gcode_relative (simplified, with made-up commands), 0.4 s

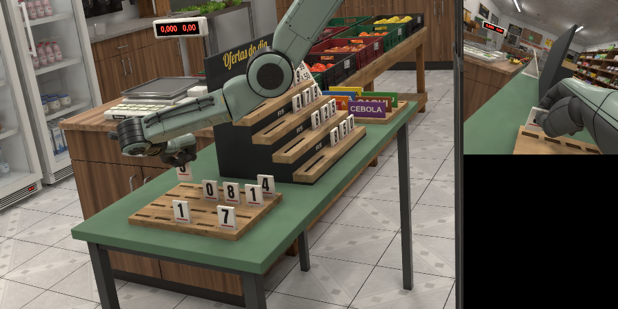R 634 -78 867, 13 -45 -89, -43 -83 35, 0, tips 24 65 141, 28 87 150, 7 40 110, -13 46 71. Base. Camera 19 1319 1391, 30 -90 -32, -95 -27 -13

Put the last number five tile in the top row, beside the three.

G91 G1 X-15.4 Y-8.6 Z40.6 A0.0 B0.3 C5.0 S0.0
